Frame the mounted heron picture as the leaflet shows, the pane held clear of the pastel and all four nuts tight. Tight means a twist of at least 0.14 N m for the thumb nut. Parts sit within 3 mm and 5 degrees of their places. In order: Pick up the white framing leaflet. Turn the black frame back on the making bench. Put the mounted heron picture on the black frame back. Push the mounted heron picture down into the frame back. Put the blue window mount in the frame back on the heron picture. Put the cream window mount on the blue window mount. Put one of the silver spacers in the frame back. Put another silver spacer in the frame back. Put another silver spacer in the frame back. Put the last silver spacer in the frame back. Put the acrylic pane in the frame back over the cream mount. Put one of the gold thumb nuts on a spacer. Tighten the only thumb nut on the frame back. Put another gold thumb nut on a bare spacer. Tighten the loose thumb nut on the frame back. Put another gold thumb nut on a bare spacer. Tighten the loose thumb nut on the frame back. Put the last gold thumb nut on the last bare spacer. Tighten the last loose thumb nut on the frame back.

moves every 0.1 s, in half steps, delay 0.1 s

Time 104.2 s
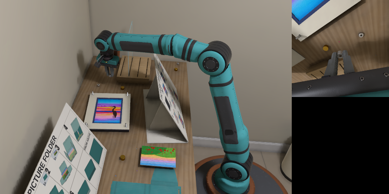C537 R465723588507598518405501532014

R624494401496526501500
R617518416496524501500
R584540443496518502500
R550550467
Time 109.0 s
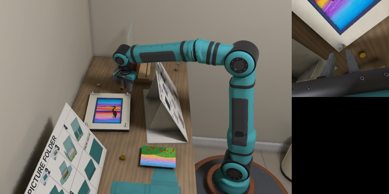C537 R488730570509598515411501545029

R528358549511448495500
R535358561515438494500
R540366569516432492500
R544378574514430490500
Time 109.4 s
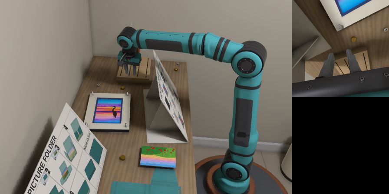C537 R493708578505597523402501518031

R547388578515430488500
R551408586512430488500
R556426594509430485500
R563448598505430483500
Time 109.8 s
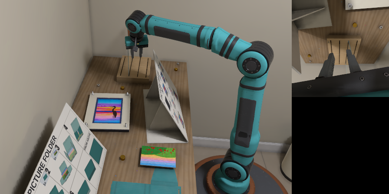C537 R500690591501595531403507479031

R571470598501430480500
R577492596498430478500
R581508592496432476505
R582522590493432474500
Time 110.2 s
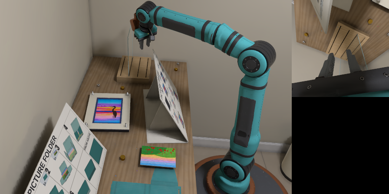C537 R511686607499595531420517443031

R583532588491434473500
R585542585491434472497
R585548583491434471500
R585554582491434470500
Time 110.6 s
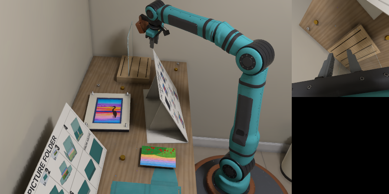C537 R524692622503596526450524417033

R585558582490434469500
R584558580490434470500
R585556579489434470500
R585556580488434470500
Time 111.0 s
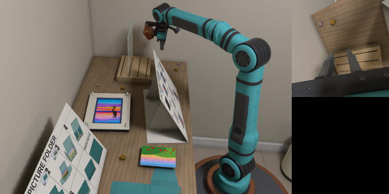C537 R538701635510597523488524404033

R586558582488434469500
R585560583489434470500
R582564582488436470500
R584568578489436471500
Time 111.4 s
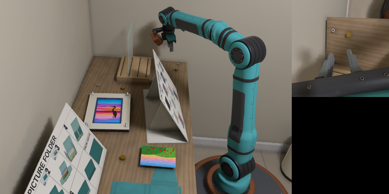C537 R551711649518596522528516405033

R581576573488438473500
R573584562491446476500
R558588547492456482500
R538584529495472487500
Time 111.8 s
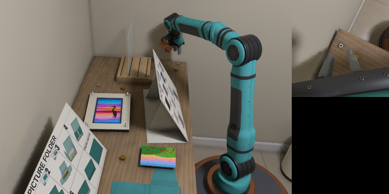C537 R564724661524594522559504419033

R517572514
R506548505
R500526500
hold
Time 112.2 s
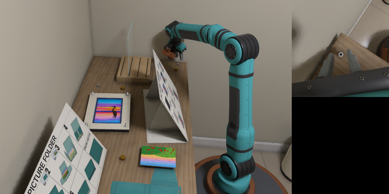C537 R567736664526594523566500425033

R500500497
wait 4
R498498496
hold
hold
hold
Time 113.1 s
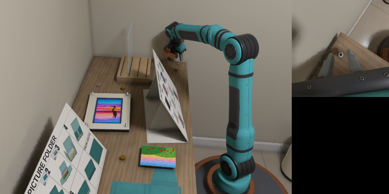C537 R567737664526594523566500425033

R497516497
R496536499
R494550498
R496548499
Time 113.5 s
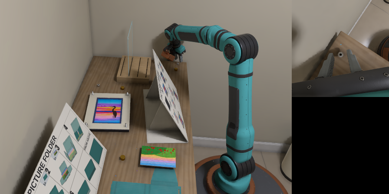C537 R567740664526594523566500425033

R497532497
hold
hold
R499498499500500500467
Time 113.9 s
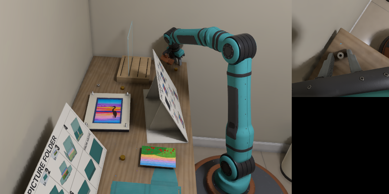C537 R566746664526594523566500425033

hold
hold
hold
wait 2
R500470497
